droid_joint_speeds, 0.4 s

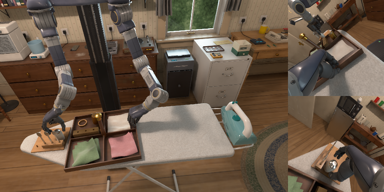R joints -20 23 -1 73 -37 -99 104, 504 -179 958, 13 1 -99, 8 -100 0, 54, tips 15 12 124, 24 81 125, 6 81 125, -10 41 66, -22 39 59. L joints 41 28 -32 57 57 -95 -107, 446 233 906, 0 -14 -99, 1 99 -14, 1, tips 15 -40 124, 21 -55 126, 4 -55 125, -13 -54 122, -28 -51 108. Torso joints 772. Base. Camera 1123 263 1649, -77 3 -64, 8 100 -5

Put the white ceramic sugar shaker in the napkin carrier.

[0.00, 0.01, 0.00, -0.07, 0.00, 0.05, 0.04, 0.43, 0.000, 0.000, 0.000, 0.000, 0.000, 0.000, 0.000, 0.000, 0.000, 0.000, 0.000, 0.000, 0.000, 0.000, 0.000, 0.00, 0.00, 0.00, 0.00, 0.00, 0.00, 0.00, 1.00, 0.000, 0.000, 0.000, 0.000, 0.000, 0.000, 0.000, 0.000, 0.000, 0.000, 0.000, 0.000, 0.000, 0.000, 0.000, 0.000, 0.000, 0.000, 0.000]
